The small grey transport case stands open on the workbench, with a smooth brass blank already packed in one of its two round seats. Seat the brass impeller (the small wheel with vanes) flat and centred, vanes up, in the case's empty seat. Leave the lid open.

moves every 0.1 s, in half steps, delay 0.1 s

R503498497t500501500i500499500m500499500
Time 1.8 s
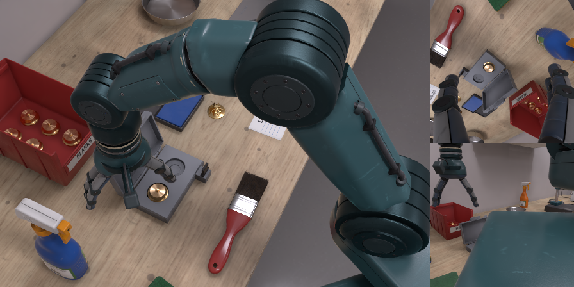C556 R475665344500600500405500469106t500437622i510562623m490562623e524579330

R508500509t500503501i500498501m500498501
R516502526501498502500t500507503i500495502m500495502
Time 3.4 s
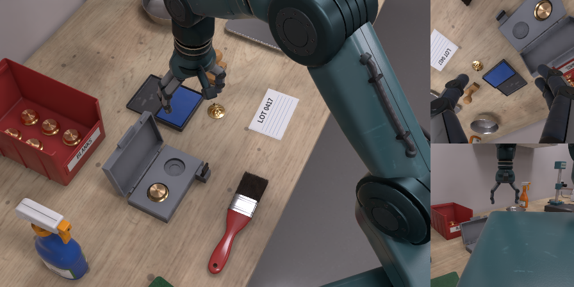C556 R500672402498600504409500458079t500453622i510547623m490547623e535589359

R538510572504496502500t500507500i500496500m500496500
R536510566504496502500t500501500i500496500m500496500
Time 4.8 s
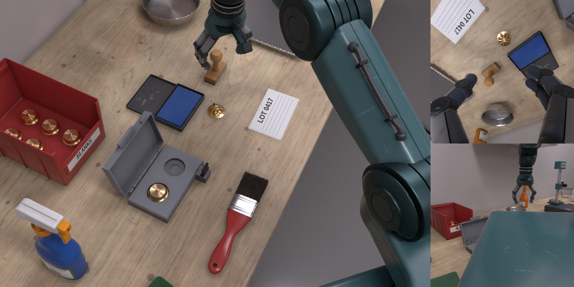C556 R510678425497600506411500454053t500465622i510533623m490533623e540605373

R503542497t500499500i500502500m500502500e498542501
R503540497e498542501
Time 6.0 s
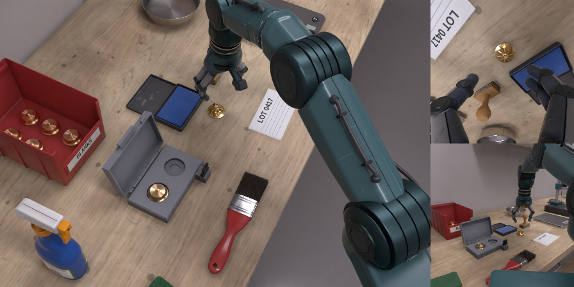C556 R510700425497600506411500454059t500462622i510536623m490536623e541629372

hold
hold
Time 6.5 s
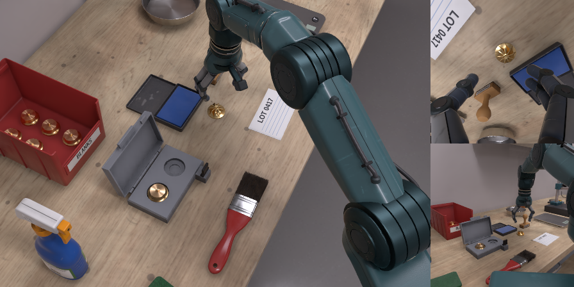C556 R510700425497600506412500453059t500462622i510536623m490536623e540629373

R502520496497474497500t500505500i500496500m500496500
R503524495496468498500t500503500i500497500m500497500
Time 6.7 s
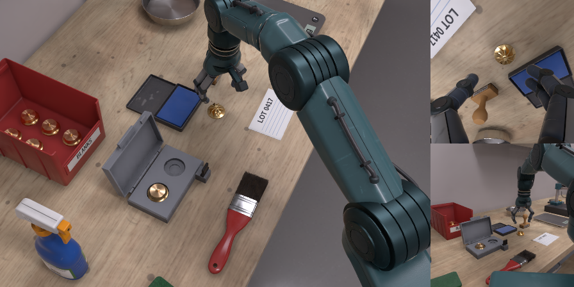C556 R510702424497600505416500446058t500463622i510536623m490536623e540631373

R502526496496466498500t500505500i500496500m500496500
R502526496497468497500t500512498i500490499m500490499
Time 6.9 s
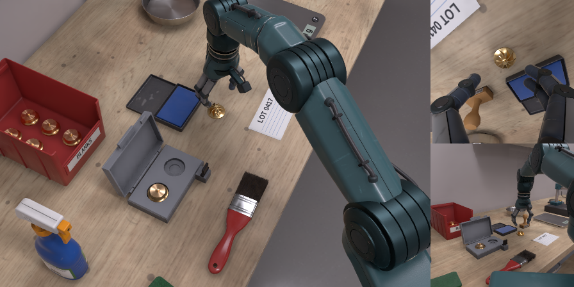C556 R510706424498600502426500433052t500466622i510533623m490533623e539634374

R501522494497472497500t500503500i500498500m500498500
R501518494497478497500t500499500
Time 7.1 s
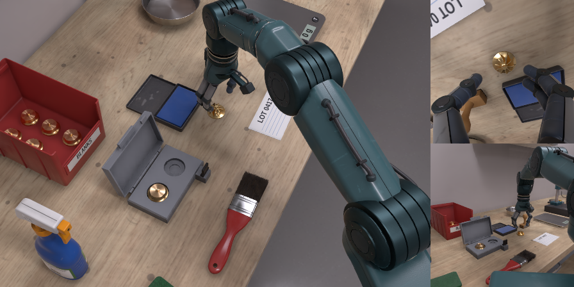C556 R510708424499600501432500427042t500472622i510529623m490529623e539637375

R503518497499488498500
R503520497
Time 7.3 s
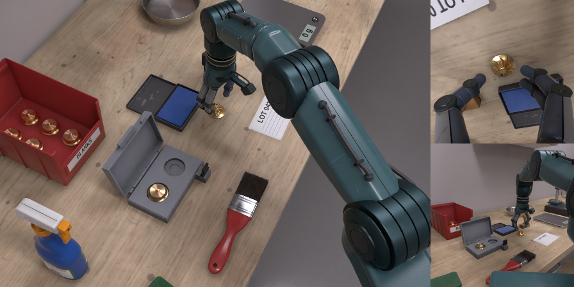C556 R510711424500600500437500422046t500470622i510530623m490530623e538639375

R503520497
R502516499
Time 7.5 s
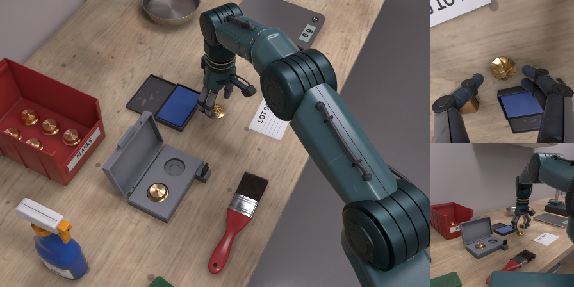C556 R510713424500600500437500422047t500469622i510531623m490531623e538640375

R502510499
R502506496
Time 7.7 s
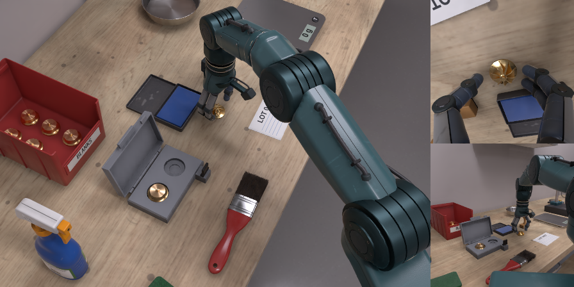C556 R510714424500600500437500422047t500469622i510531623m490531623e538641375

hold
R503498497
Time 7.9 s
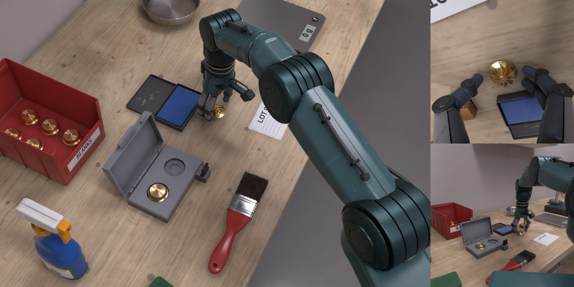C556 R510715424500600501437500422048t500469622i510531623m490531623e538641375

hold
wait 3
R505498496
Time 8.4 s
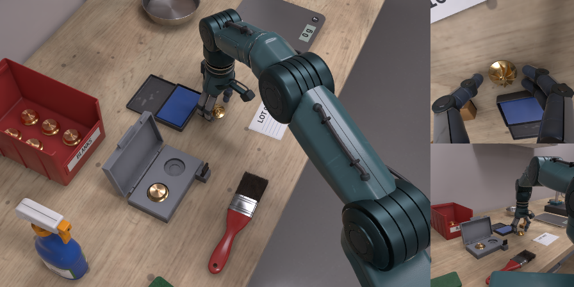C556 R510715424500600500437500422048t500469622i510531623m490531623e538641375

R506496495
hold
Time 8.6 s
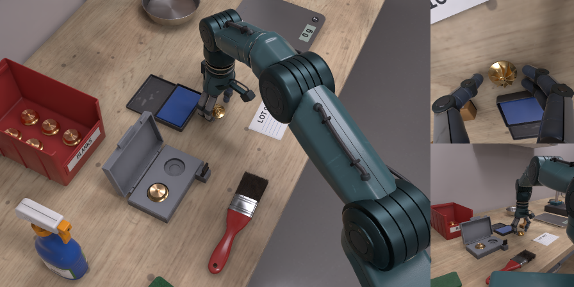C556 R510715423500600500437500422048t500469622i510531623m490531623e538640375

hold
R503500497
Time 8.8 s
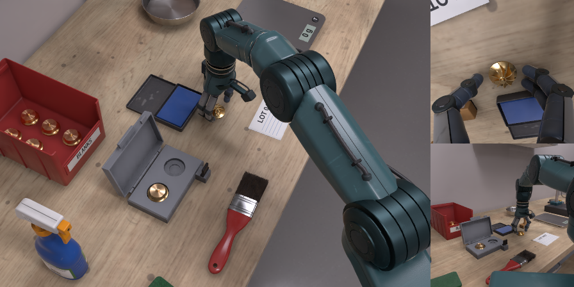C556 R510715423500600500437500422048t500469622i510531623m490531623e538640375

hold
R502500499
R501504502
R501504502
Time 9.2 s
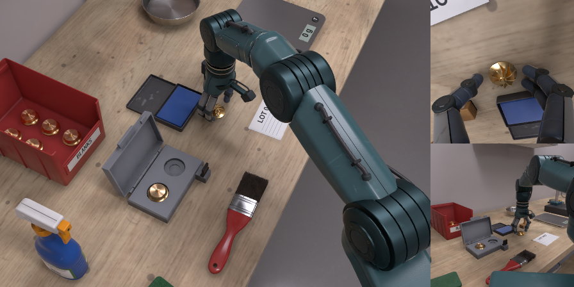C556 R510715424500600500437500422048t500469622i510531623m490531623e538641375

hold
hold
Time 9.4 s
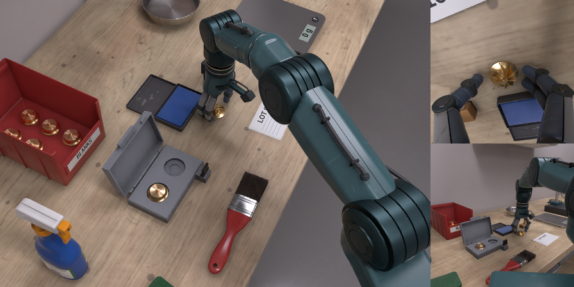C556 R510716424500600500437500422047t500469622i510531623m490531623e538642376

Rt500502500i500498500m500498500
Rt500504500i500497500m500497500
Rt500502500
Rt500505500i500495500m500495500
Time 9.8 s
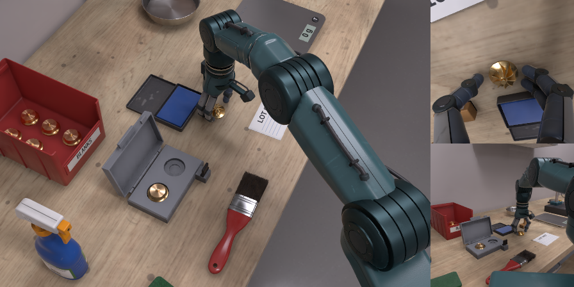C556 R510716424500600500437500422043t500471622i510529623m490529623e538642376

Rt500505500i500495500m500495500
Ri500495500m500495500
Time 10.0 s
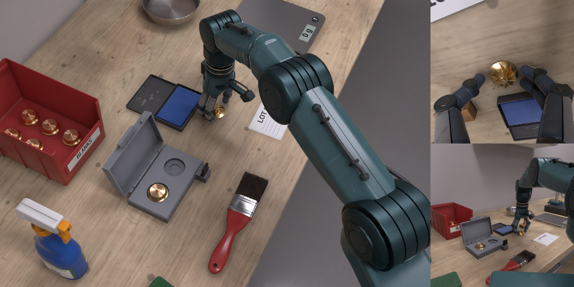C556 R510716424500600500437500422038t500474622i510526623m490526623e538642376

Rt500505500i500495500m500495500
Rt500505500i500495500m500495500
